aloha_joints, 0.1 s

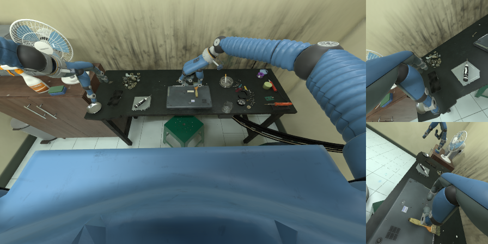R joints 80 24 81 61 -58 -52 -63, 768 -70 860, 0 1 -100, 9 100 1, 15, tips 29 46 176, 31 103 179, 11 70 120, -19 64 107. L joints 141 47 1 111 44 16 -89, 652 501 956, 0 0 -100, -100 0 0, 146, tips 26 11 198, 42 -161 200, 11 -161 200, -18 -64 106. Torso joints 338. Camera 90 2 1486, 51 -1 -86, -2 -100 0
[2.463, 0.827, 0.018, 1.943, 0.765, 0.279, -1.556, 0.95, 0.026, 0.011, 0.198, 0.042, -0.161, 0.200, 0.011, -0.161, 0.200, -0.018, -0.064, 0.106, 1.397, 0.413, 1.421, 1.062, -1.015, -0.900, -1.095, 0.09, 0.029, 0.046, 0.176, 0.031, 0.103, 0.179, 0.011, 0.070, 0.120, -0.019, 0.064, 0.107, 0.338]

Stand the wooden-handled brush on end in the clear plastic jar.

[2.463, 0.827, 0.018, 1.943, 0.766, 0.279, -1.556, 0.95, 0.026, 0.010, 0.198, 0.042, -0.161, 0.200, 0.011, -0.161, 0.200, -0.018, -0.064, 0.106, 1.388, 0.413, 1.436, 0.994, -0.984, -0.972, -1.202, 0.10, 0.029, 0.047, 0.176, 0.031, 0.103, 0.179, 0.011, 0.070, 0.120, -0.019, 0.064, 0.107, 0.338]
